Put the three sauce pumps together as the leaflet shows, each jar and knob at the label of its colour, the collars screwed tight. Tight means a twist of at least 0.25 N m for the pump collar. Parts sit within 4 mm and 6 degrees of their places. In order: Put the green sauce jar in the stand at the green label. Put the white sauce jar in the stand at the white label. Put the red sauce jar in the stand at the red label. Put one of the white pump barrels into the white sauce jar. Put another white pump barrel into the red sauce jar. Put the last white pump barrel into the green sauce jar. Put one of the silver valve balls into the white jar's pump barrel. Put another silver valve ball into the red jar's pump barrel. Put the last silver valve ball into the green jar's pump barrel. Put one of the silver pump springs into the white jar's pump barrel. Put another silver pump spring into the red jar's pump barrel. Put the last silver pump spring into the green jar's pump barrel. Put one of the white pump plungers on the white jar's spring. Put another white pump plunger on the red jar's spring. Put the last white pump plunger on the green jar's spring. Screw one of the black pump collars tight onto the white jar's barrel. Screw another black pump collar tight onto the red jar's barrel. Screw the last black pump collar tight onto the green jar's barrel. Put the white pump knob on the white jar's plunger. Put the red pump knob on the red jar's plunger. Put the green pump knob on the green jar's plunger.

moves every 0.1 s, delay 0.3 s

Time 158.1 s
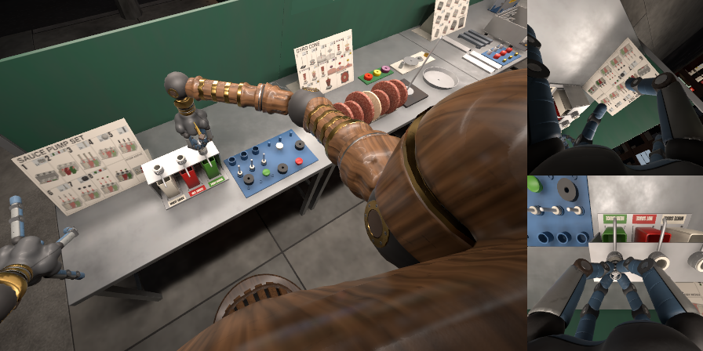C559 R432690405500600499403501524015t500484679i517499678m500518679r483500679e532612373 L340673298462566565414500449057t500539679i646500658m500462679r355500658e354595154

Rt500498500i502501500m500502500r497500501
Rt500494499i506501500m500505500r493501500
Rt500492499i509501501m500505500r490501501
Rt500494499i510501501r489501501
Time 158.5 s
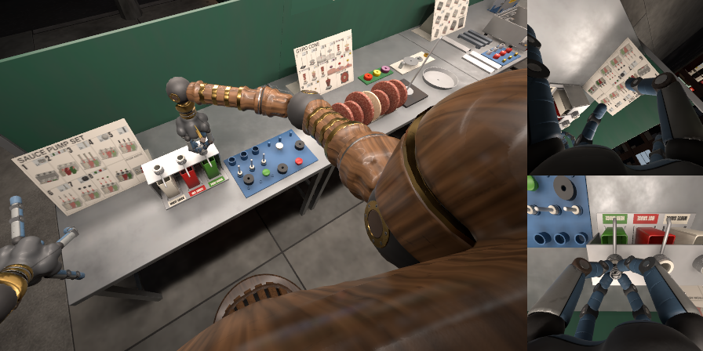C559 R432693405500600500403500524020t500481680i520499678m500521679r482499678e531613373 L340673298462566565414500449057t500539679i646500658m500462679r355500658e354595154

Rt500498500i503501500r489501502
Ri499500500r497500501
Rr502500500
R503497499t500502500m500497500r502500500
